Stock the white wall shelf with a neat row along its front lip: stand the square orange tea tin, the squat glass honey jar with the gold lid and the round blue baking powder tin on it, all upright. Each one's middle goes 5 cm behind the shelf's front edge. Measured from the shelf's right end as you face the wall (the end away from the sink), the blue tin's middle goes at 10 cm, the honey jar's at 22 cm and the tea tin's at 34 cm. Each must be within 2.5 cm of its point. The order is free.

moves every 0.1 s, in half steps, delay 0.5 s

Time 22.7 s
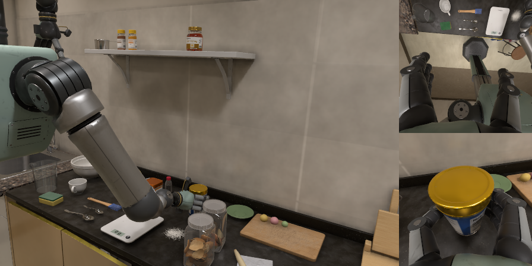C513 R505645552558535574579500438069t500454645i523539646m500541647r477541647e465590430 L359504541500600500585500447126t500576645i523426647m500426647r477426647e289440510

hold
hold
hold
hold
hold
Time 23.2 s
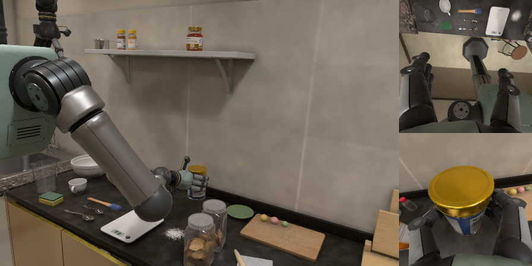C513 R503622550558535574579500438069t500454645i523539646m500541647r477541647e474585422 L359504541500600500585500447126t500576645i523426647m500426647r477426647e289440510

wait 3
R498474496
R498446493
R501416493e528478490
R501394493500498500500e535472491
R501386493e532472492
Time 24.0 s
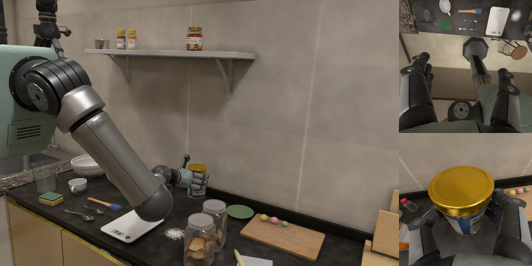C513 R503622550558535574579500438069t500454645i523539646m500541647r477541647e474585421 L359504541500600500585500447126t500576645i523426647m500426647r477426647e289440510

R501386493e528472496
R500386494e527474500
R500384494500498500500e521478503
R500384494e514486508
R498382496e502498518
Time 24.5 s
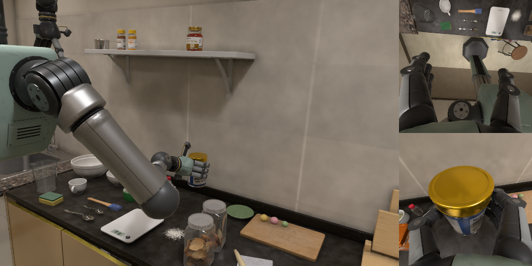C513 R503605549557535574579500439069t500454645i523539646m500541647r477541647e479581419 L359504541500600500585500447126t500576645i523426647m500426647r477426647e289440510

R497384497501498499500e482518535
R494382497e454540558
R494386495e426554589
R497382492e403552620
R500384492e398528640
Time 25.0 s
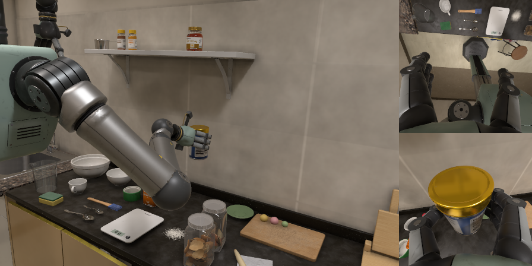C513 R504578548556535575580500440069t500454645i523539646m500541647r477541647e486574418 L359504541500600500585500447126t500576645i523426647m500426647r477426647e289440510

R500388492500498500500e415494642
R500384492e438462636
R500382492e467440619
R497384492e489426601
R497382489e504416588
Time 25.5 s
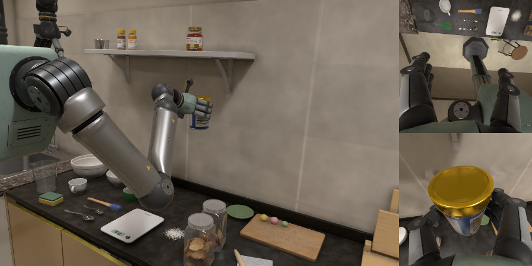C513 R503543547556534576580500441069t500454645i523539646m500540647r477541647e470585438 L359504541500600500585500447126t500576645i523426647m500426647r477426647e289440510

R498382490500500500500e513410574
R500382492500498500500
R501384493
R503386494
R504396496
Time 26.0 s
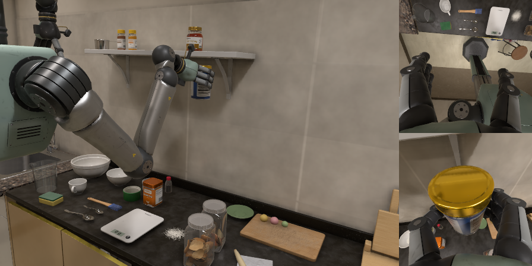C513 R503513545555535576581500442069t500454645i523539646m500540647r477541647e454575474 L359504541500600500585500447126t500576645i523426647m500426647r477426647e289440510

R506404500
R513422512
R521440527
R530462544
R541482556
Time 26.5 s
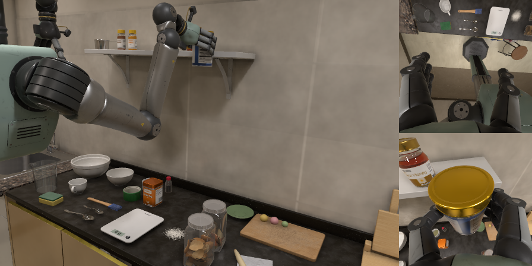C513 R504485544554535577582500442069t500454645i523539646m500540647r477541647e459548490 L359504541500600500585500447126t500576645i523426647m500426647r477426647e289440510

R548498569
R550510576
R539526558
R525536534
R511532515
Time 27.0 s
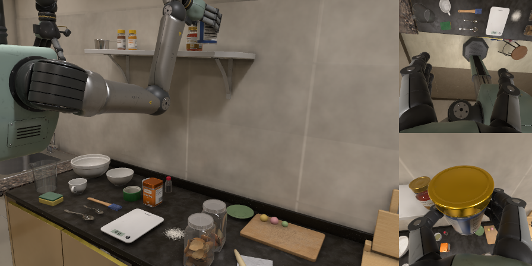C513 R509463551554535576582500442069t500454645i523539646m500540647r477541647e466529493 L359504541501600500585500447126t500576645i523426647m500426647r477426647e289440510

R500520500
hold
R498508496
hold
hold
